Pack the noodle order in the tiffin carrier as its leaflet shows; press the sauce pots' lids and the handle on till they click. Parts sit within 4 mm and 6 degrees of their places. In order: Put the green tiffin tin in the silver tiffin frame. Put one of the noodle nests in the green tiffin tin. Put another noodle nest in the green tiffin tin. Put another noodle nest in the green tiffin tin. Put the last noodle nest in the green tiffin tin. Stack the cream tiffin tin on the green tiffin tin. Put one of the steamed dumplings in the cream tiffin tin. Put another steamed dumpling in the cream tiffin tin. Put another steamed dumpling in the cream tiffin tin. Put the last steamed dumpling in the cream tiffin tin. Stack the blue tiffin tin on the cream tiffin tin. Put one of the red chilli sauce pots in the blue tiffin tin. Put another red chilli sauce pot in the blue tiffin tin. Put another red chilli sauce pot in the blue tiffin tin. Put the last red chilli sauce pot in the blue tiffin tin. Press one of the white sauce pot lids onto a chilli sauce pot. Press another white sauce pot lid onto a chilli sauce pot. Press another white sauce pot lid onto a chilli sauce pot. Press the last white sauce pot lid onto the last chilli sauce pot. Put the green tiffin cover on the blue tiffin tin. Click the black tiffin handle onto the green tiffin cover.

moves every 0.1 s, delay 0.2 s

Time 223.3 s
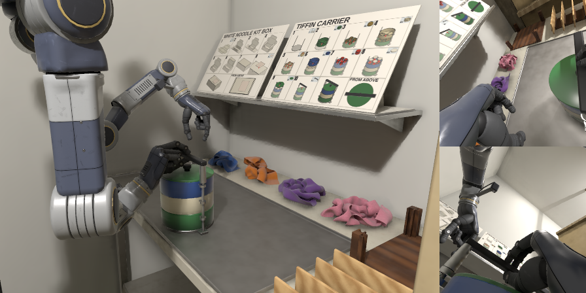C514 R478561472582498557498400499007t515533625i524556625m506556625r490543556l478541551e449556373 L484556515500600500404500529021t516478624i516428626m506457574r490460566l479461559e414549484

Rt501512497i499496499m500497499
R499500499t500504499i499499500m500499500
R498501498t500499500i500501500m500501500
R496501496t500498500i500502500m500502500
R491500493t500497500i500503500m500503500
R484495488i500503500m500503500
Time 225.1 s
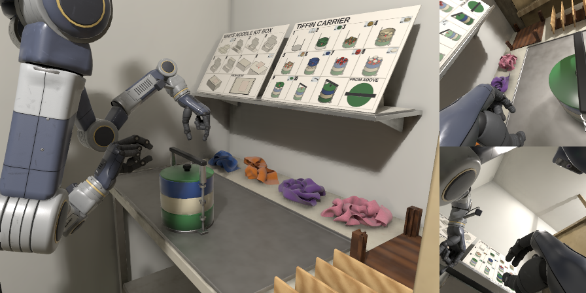C514 R455555456582498557498400499017t515531625i524563625m506562625r490540566l479539559e435553358 L484556515500600500404500529021t516478624i516428626m506457574r490460566l479461559e414549484

hold
hold
hold
hold
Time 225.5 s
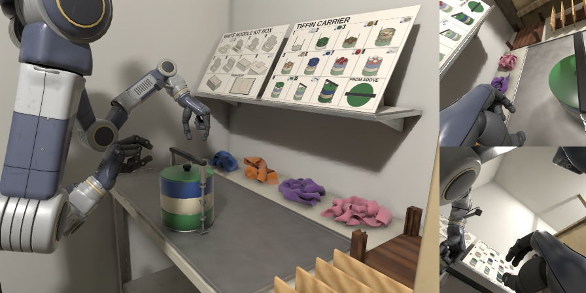C514 R455555456582498557498400499017t515531625i524563625m506562625r490540566l479539559e435553358 L484556515500600500404500529021t516478624i516428626m506457574r490460566l479461559e414549484

hold
hold
hold
hold
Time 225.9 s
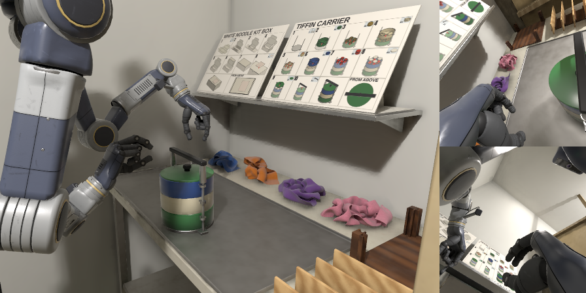C514 R455555456582498557498400499017t515531625i524563625m506562625r490540566l479539559e435553358 L484556515500600500404500529021t516478624i516428626m506457574r490460566l479461559e414549484

done
